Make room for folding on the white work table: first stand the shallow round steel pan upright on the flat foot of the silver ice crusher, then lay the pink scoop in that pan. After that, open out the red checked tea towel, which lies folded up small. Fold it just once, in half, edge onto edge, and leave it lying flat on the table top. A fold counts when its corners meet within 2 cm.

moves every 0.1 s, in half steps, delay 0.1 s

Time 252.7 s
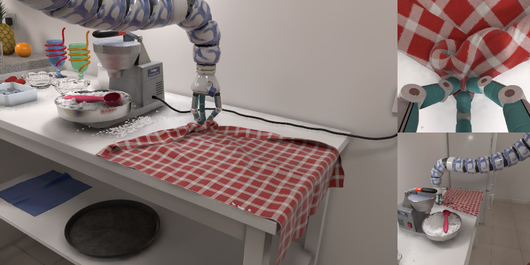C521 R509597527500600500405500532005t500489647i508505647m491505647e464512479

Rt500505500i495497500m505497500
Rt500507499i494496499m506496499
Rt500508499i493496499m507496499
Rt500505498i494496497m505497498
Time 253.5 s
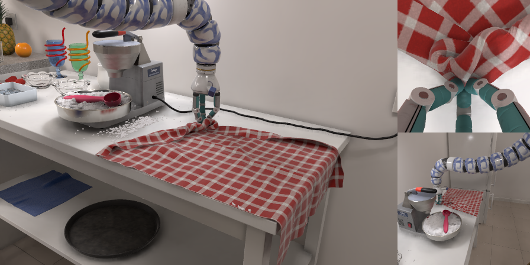C521 R509597527500600500405500532000t500494648i503507648m496502647e464512479

Rt500533473i463475457m538479459
Rm539480459
hold
hold
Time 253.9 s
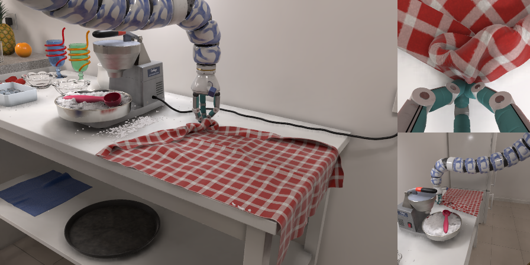C521 R509597527500600500405500532000t500494647i501505647m494500647e464512479

R497486503
R496474506t500534473m541480458
R493464511
R492462513502500499500
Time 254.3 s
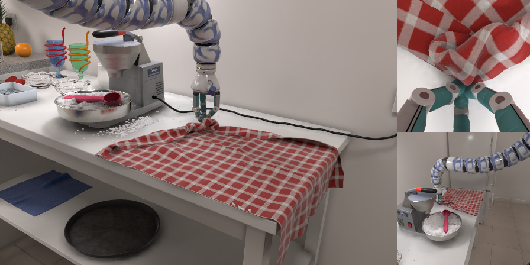C521 R508594528501600500405500532000t500494647i500506647m494500647e463511480

R488460521503500497500
R486460526505500496500
R485462529504500494500
R486466528505500496500t500509495i493491493m513496493
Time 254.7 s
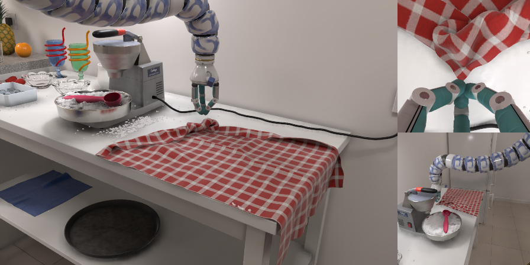C521 R507589531502600502405501532000t500494647i500506647m494500647e460508482

R490476520503500497500
Rt500513493i489488490m517494490
R497494503t500520488i480483483m524489483
Rt500517489i483485485m521491485
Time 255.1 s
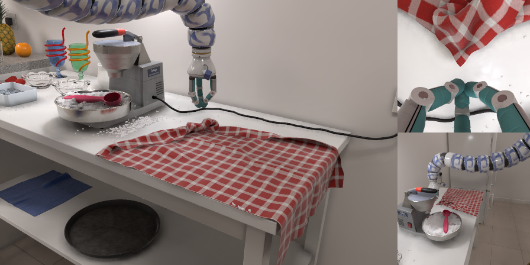C521 R506585535503600504405502532000t500493648i503506647m494501648e459507483

Rt500513492i488488489m516494489
Rt500510494i491490492m513496492
Rt500507496i495492495m510498495
Rt500504497i499494497m506501497
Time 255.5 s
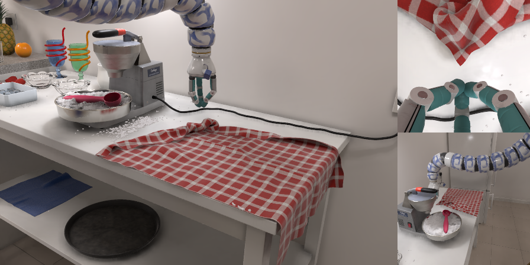C521 R506585535503600504405502532000t500493647i503506647m493501647e459507483

hold
R499500496t500504497
R503512490498500501500i497495497m506500497
R509528482497500503500t500504498
